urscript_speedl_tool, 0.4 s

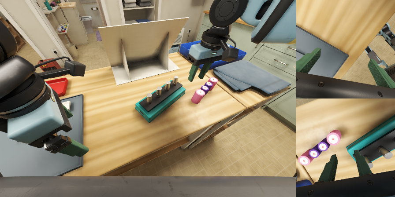R 194 252 320, 1 100 0, -95 1 -32, 39. L -184 239 93, 0 100 0, 66 0 -75, 110. Base. Head 0 51. Camera 385, 0 77 63, 100 0 0

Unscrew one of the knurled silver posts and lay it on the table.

speedl(in_tool([-0.044, 0.050, 0.001, 0.00, 0.02, 1.60]), a=5) # right
rq_move(176) # right
speedl(in_tool([0.000, 0.000, 0.000, 0.00, 0.00, 0.00]), a=5) # left
rq_move(0) # left
set_base([0.000, 0.000, 0.000])
set_head([0.00, 0.00])
